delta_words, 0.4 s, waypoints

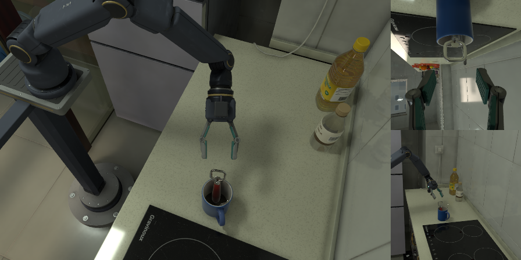R 63 682 364, -2 55 -83, 100 -2 -4, 60. Camera 1656, 1 84 54, 100 -1 0

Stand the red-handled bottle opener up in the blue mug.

R right 1 up 62 away 26 tipaway 0 open 36
